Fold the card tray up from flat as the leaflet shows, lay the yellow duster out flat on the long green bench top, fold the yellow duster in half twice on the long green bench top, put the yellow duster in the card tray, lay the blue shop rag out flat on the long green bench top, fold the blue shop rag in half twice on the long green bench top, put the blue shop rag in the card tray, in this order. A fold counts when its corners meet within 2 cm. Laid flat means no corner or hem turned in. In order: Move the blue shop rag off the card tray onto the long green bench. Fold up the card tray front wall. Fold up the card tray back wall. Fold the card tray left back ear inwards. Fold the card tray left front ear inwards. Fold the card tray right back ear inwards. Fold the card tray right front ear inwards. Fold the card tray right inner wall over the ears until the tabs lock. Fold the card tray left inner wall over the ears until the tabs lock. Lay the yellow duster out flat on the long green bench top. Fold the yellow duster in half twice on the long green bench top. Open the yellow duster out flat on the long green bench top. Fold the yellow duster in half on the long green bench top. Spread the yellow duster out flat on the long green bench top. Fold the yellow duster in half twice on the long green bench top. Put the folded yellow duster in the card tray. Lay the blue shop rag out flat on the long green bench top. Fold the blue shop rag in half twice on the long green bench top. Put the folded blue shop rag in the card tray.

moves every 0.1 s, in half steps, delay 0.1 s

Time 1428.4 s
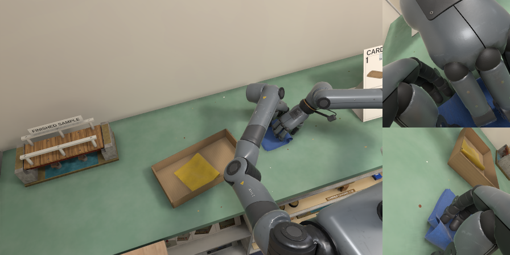C550 R580749442495599509408499460043t517517624i526577625m506577625r485577621e681678411 L572749459499600496407498463044t516484624i526423625m506423624r485423621e525705370

hold
R500508500498500499500 Lt502500500
Ri500503500 L500506500500500500500
R500506500
hold
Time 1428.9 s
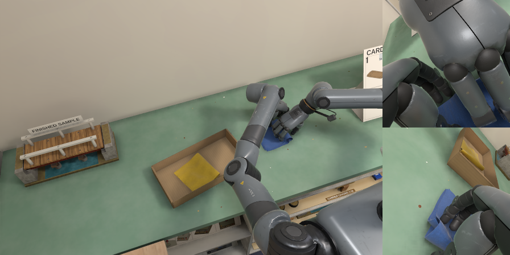C550 R580749442494599509408498460043t517517624i526577625m506577625r485577621e681678411 L572749459499600496407497463044t517484624i526423625m506423624r485423621e525705370

hold
Rt500504500i500498500m500496500r500497500 L498506499t500496500i500503500m500503500r500503500
R494506498500500500500t500505500i500495500m500495500r500495500 L493506497t500495500i500505500m500505500r500505500
R489506495t500505500m500495500 L487506495
R487506495t500505500i500495500m500495500r500495500 L484506496t500496500i500505500m500505500r500505500
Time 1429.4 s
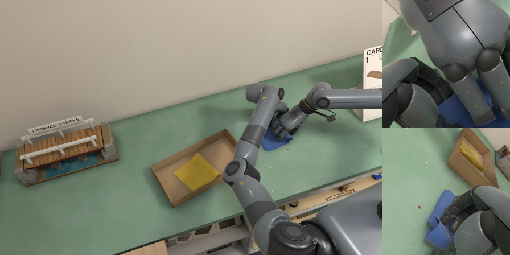C550 R579749442494599509408498460036t517520624i526574625m506573625r485574621e680679411 L572749459499600496407497463037t517481623i526427625m506427624r485427621e524705370

R489506495t500504500i500496500m500495500r500495500 L484506496t500497500i500505500m500504500r500505500
R489506495t500504500i500497501m500495500r500495500 L487506495t500497500i500505500m500504500r500505500
R489506495t500505500i500497501m500495500r500495500 L487506495i500505500m500505500r500505500
R491506496t500505500i500497501m500495500r500495500 L488506497t500498501i500505500r500505500
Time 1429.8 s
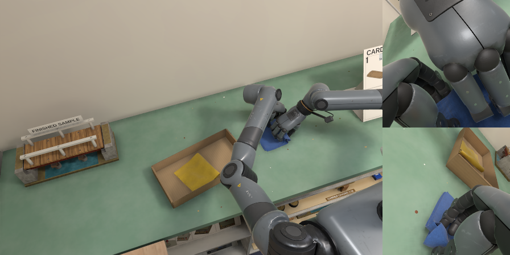C550 R577750441494599509408498460026t517524624i525566624m506567625r486568621e679679412 L569750458499600496407497463025t517474623i525432625m506432624r486432621e522706369

R494506498t500505500i500496501m500495500r500495500 L492506499t500499501i500505500m500505500r500505500
Rt500506500i500496501m500494500r500495500 Lt500499501i500505500m500505500r500505500
Rt500506500i500496500m500494500r500495500 Lt500498500i499505500m500505500r500505500
Rt500506500i499494500m500494500r500495500 L497508501t500497500i499506500m500505500r500505500
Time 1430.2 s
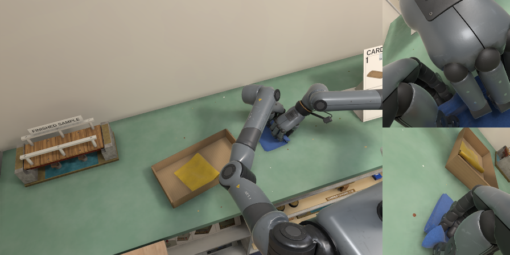C550 R576749440494599509408498460014t517529624i525560625m506561625r486562621e678679412 L568749457499600496407498463017t517471623i525438625m506437625r486438621e521707368

Rt500507499i499493499m500494499r500495500 Lt500496500i499506500m500505500r500505500
Rt500508499i500495499m500494499r500495500 Lt500496500i499507499m500505500r500505500
R501508503t500507499i500500499m500495500r500495500 Lt500497500i499509499m500506500r500505500
R501506503t501506499m500495500r500494500 L497506501t500499500i500505499m500507499r500505500
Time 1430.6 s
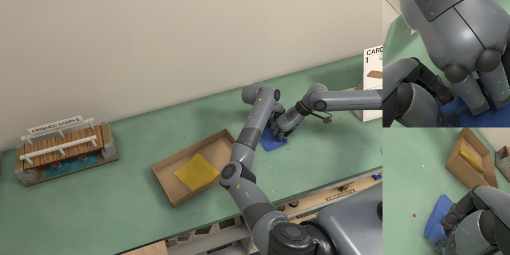C550 R576749440494599509408498460004t516535624i524556625m506554624r487556621e678679412 L568749457499600496407498463013t517470624i525441626m506441625r487444621e521707368

Rt501501500m500495500r501494500 Li500503499m500507499r500505500
Rt501503499m500498499 Lm500507499r500506500
Rt502509497i500496499m500498498 Lm500506499
Rt502516495i499493498m500496498 Lm500507499
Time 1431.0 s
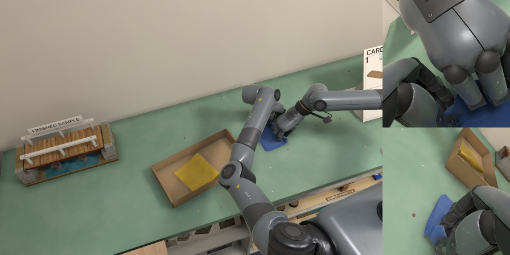C550 R576749440494599509408498460003t516535624i524558624m506552625r487550621e678679412 L568749457499600496407498463009t516471624i524443625m506447625r487451621e521707368

Rt503519494i499491497m500495497r500499500 Lt501490498i499506498m500503498
Rt503517494 Lt501484496i499510497m500504497
Lt502479494i499512496m500505497
hold
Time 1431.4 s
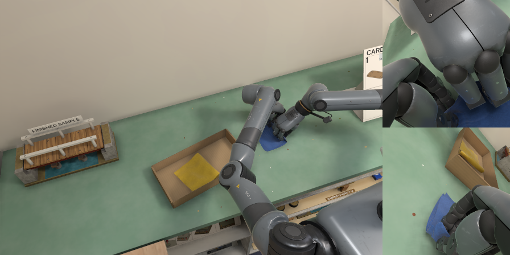C550 R576749440494599509408498460000t516538623i524555624m506553625r487550622e678679412 L568749457499600496407498463002t516466623i524447624m506448625r487453621e521707368

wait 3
Lt502485495
hold
Li499509496
L495506502t502483494i499511496m500508496
L493506501
L492504499
L492504499t503482494
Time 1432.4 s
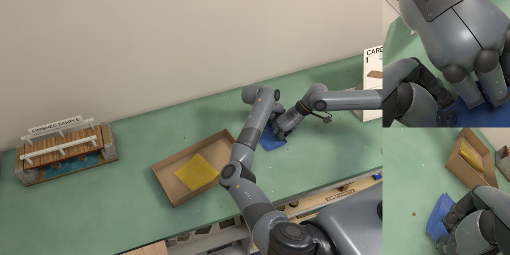C550 R576749440494599509408498460000t516538623i524555624m506553625r487550622e678679412 L568749457499600496407498463000t516464623i524448625m506448625r487453621e521707368

L491506501
hold
L493504501499498502500i499512495
hold
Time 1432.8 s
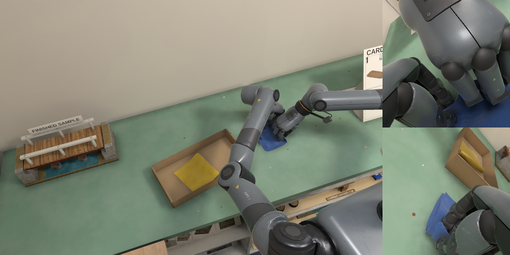C550 R576749440494599509408498460000t516538623i524555624m506553625r487550622e678679412 L568749457499600496407498463000t516464623i524448625m506448626r487453621e520707368

Lm500509496
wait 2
R501500498 L496500500500500500500
R499496497499500497500 L496494500
R498488499500500496500 L496486500501500498500
R498482499 L496480500502502496500
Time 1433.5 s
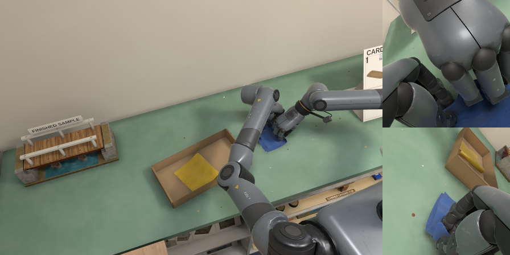C550 R576749440495599509408498460000t516538623i524555624m506553625r487550622e678679412 L567749457499600496407497462000t516464623i524448625m506448626r487453621e520707368

R498480499501502498500 L494478498
R498480499 L496478498
R496478498501500498500 L496480500
R495478496 L494480500499500497500
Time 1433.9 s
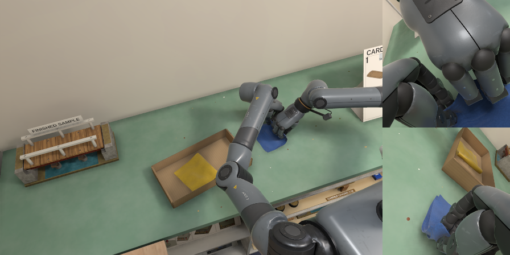C550 R575745440496600509408500461000t516539623i524555624m506553625r487550622e678677412 L566745457500600497407499463000t516464623i524448625m506448626r487453621e519706367

R495480496 L494478498
R494480498 L494478498500500500500
R496480498 L494478498
R496480498 L494480498
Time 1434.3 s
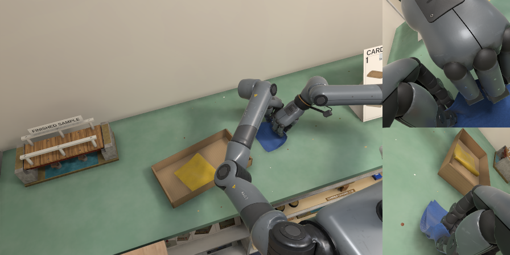C550 R574740440497600509408501461000t516539623i524555624m506553625r487550622e677676412 L565740456501600496407500463000t516464623i524448625m506448626r487453621e517705368

R496482498 L494480498
R495484496 L496482498
R497488497 L496488498
R498490499 L498492499
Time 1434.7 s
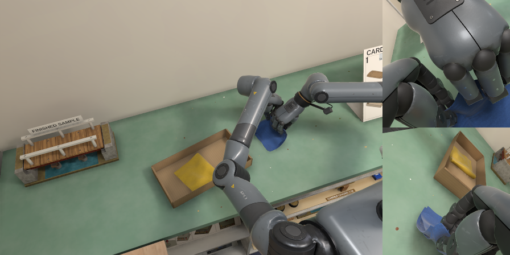C550 R573737439497600509408501461000t516539623i524555624m506553625r487550622e677674413 L565736456501600496407500463000t516464623i524448625m506448626r487453621e516704368

hold
L500498500
hold
hold
hold
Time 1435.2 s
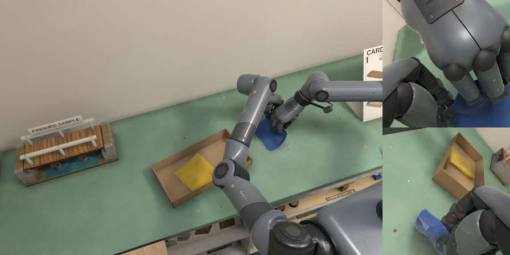C550 R573735439497600509408501461000t516539623i524555624m506553625r487550622e677674413 L564735456501600496407500463000t516464623i524448625m506448626r487453621e516703368

hold
hold
hold
hold
hold
hold
hold
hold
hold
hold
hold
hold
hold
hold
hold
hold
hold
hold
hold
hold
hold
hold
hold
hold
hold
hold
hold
Rr500498499
hold
hold
Rr500498499
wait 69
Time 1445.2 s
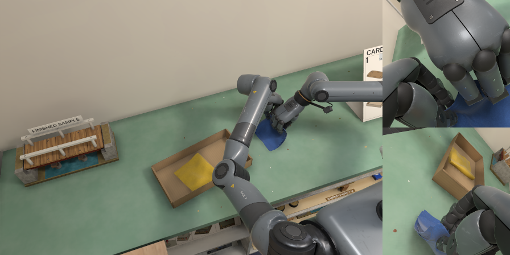C550 R573735439497600509408501461000t516539623i524555624m506553625r487549621e677674413 L564735456501600496407500463000t517464623i524448625m506448626r487453621e516703368

hold
hold
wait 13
R501498498
R499492497 L498492499
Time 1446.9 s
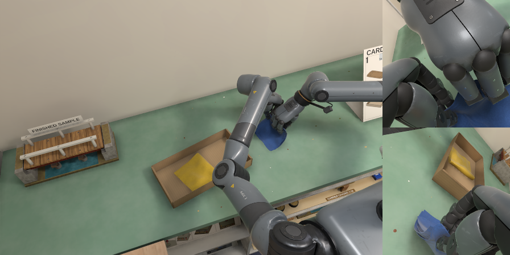C550 R573735439497600509408501461000t516539623i524555624m506553625r487549621e677674413 L564735456501600496407500463000t517464623i524448625m506448626r487453621e516703368

R497484497 L498482499
R497476497 L499474497
R495470496499500502500 L497468497
R493466495 L497464497
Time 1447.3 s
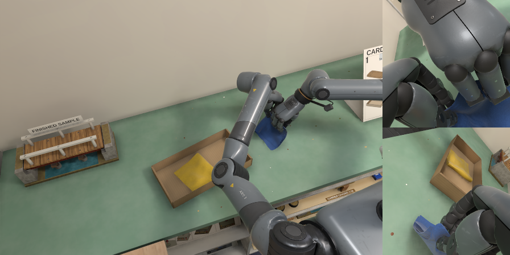C550 R572732439497600509408501461000t516539623i524555624m506553625r487549621e677673413 L564731456501600496407500463000t517464623i524448625m506448626r487453621e516702368

R493466495 L495464496
R492468494 L492468494
R488470493 L488468493
R486470492 L486468492
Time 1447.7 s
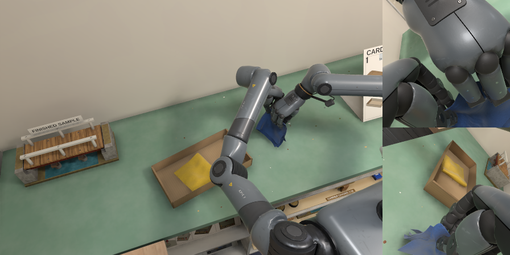C550 R571724438496600509408500460000t516539623i524555624m506553625r487548621e677671413 L563724455501600496407500463000t517464623i524448625m506448626r487453621e514700368

R484470491e488484504 L485470489
R482472490 L483472489
R480472490 L480472490500498500500
R480474490500498500500 L479474489
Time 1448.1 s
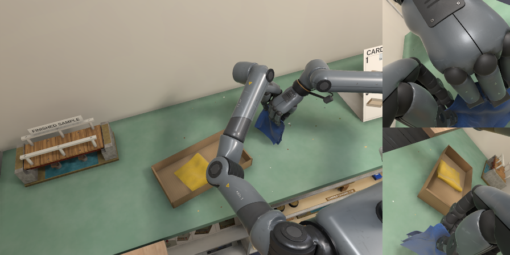C550 R567718436496600509408500460000t516539623i524555624m506553625r487548621e675668413 L559717452501600496407500463000t517464623i524448625m506448626r487453621e512698368

R479478489 L477478488500498500500
R478480486500498500500 L475482487
R474482485500496500500 L474486485498496499500
R473484487500496500500 L472488484
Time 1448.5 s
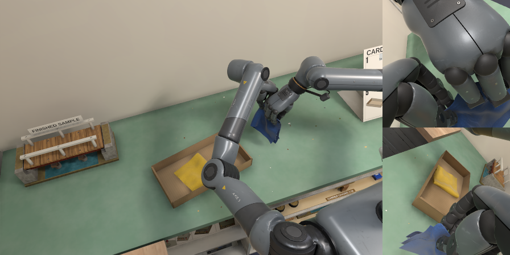C550 R562714433496600509409500459000t516539623i524555624m506553625r487548621e671667415 L554713450501600497408500461000t517464623i524448625m506448626r487453621e508698366

R473486487500496500500 L472488484500496500500
R477488488500496500500 L473488487500496500500
R479490487500496500500 L479488489500496500500
R483492489 L482492492
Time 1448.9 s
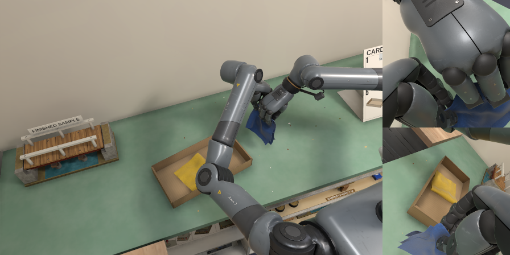C550 R557711430496600509410500456000t516539623i524555624m506553625r487548621e666667416 L548710447502600497409500458000t517464623i524448625m506448626r487453621e504698363

R488494493499498502500 L487496495
R493496497 L493498497
hold
hold
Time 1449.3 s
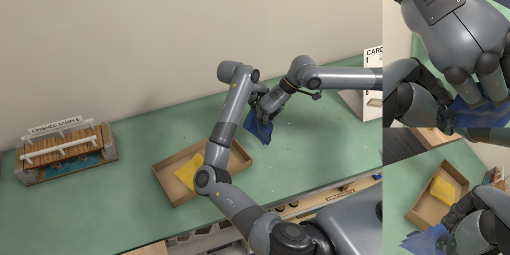C550 R554710429495600508411500455000t516539623i524555624m506553625r487548621e664667417 L546709446502600497409500457000t517464623i524448625m506448626r487453621e502698362

hold
hold
hold
hold
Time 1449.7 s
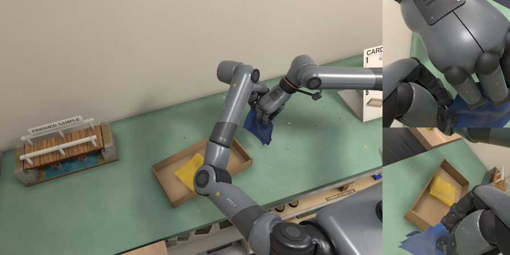C550 R554710429495600508411499455000t516539623i524555624m506553625r487548621e664667417 L546709446501600496409500458000t517464623i524448625m506448626r487453621e502698362

hold
hold
hold
hold
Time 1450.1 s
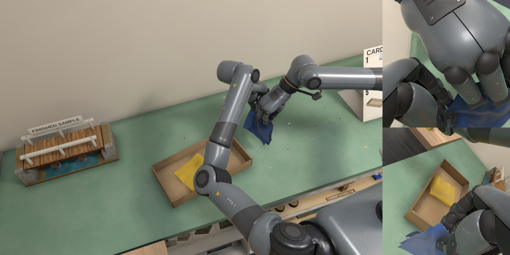C550 R554710429495600508411499455000t516539623i524555624m506553625r487548621e664667417 L546709446501600496409500458000t517464623i524448625m506448626r487453621e502698362

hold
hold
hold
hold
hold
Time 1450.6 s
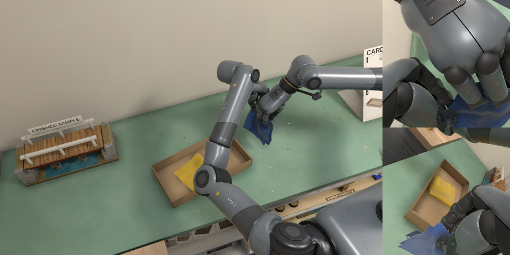C550 R554710429495600508411499455000t516539623i524555624m506553625r487548621e664667417 L546709446501600496409500458000t517464623i524448625m506448626r487453621e502698362

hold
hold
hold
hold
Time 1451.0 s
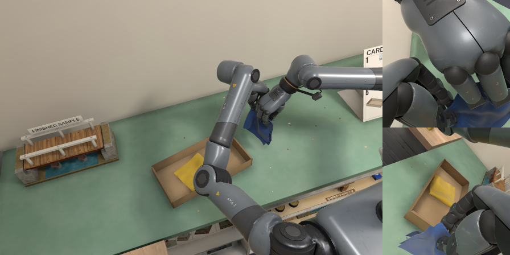C550 R554710429495600508411499455000t516539623i524555624m506553625r487548621e664667417 L546709446501600496409500458000t517464623i524448625m506448626r487453621e502698362

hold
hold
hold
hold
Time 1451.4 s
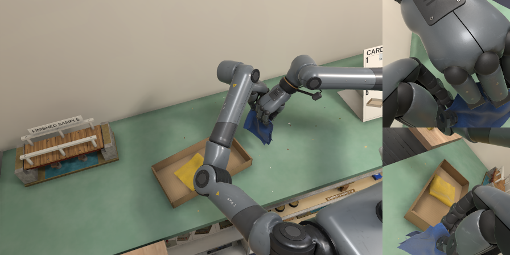C550 R554710429495600508411499455000t516539623i524555624m506553625r487548621e664667417 L546709446501600496409500458000t517464623i524448625m506448626r487453621e502698362

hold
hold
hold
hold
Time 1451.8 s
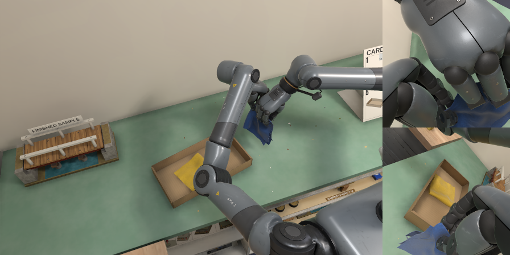C550 R554710429495600508411499455000t516539623i524555624m506553625r487548621e664667417 L546709446501600496409500458000t517464623i524448625m506448626r487453621e502698362

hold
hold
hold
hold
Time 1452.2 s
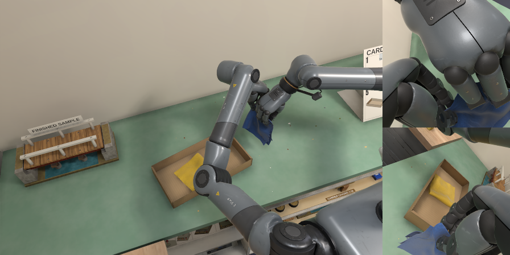C550 R554710429495600508411499455000t516539623i524555624m506553625r487548621e664667417 L546709446501600496409500458000t517464623i524448625m506448626r487453621e502698362

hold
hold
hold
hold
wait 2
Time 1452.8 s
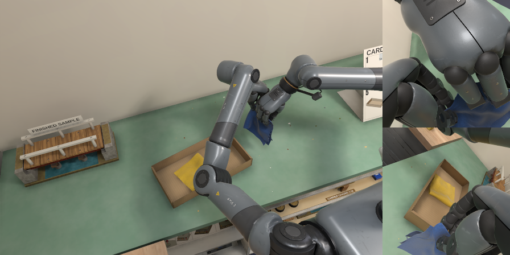C550 R554710429495600508411499455000t516539623i524555624m506553625r487548621e664667417 L546709446501600496409500458000t517464623i524448625m506448626r487453621e502698362

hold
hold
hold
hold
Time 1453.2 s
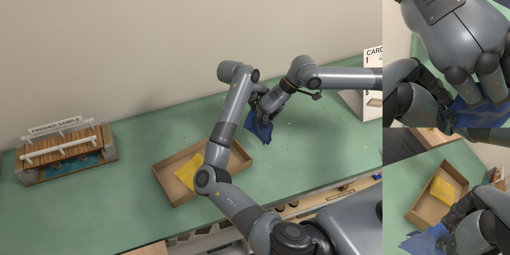C550 R554710429495600508411499455000t516539623i524555624m506553625r487548621e664667417 L546709446501600496409500458000t517464623i524448625m506448626r487453621e502698362

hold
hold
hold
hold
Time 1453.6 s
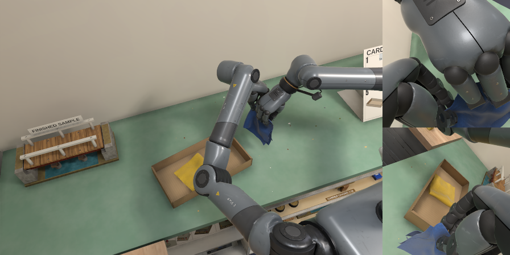C550 R554710429495600508411499455000t516539623i524555624m506553625r487548621e664667417 L546709446501600496409500458000t517464623i524448625m506448626r487453621e502698362

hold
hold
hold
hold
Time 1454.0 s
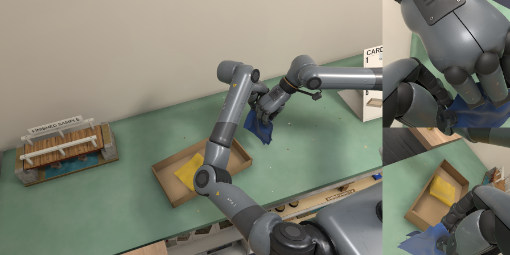C550 R554710429495600508411499455000t516539623i524555624m506553625r487548621e664667417 L546709446501600496409500458000t517464623i524448625m506448626r487453621e502698362

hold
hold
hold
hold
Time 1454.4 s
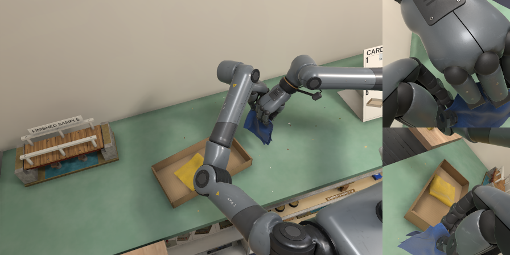C550 R554710429495600508411499455000t516539623i524555624m506553625r487548621e664667417 L546709446501600496409500458000t517464623i524448625m506448626r487453621e502698362

L501500498500498500500
hold
L500500500500500500500
hold
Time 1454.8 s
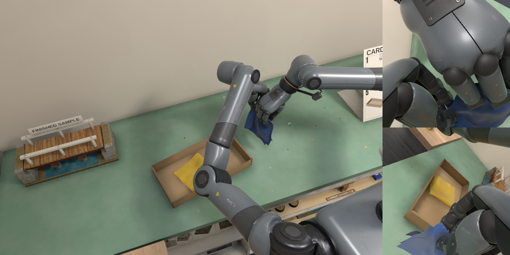C550 R554710429495600508411499455000t516539623i524555624m506553625r487548621e664667417 L546709446502600496410500457000t517464623i524448625m506448626r487453621e502699361

L500498500
hold
hold
hold
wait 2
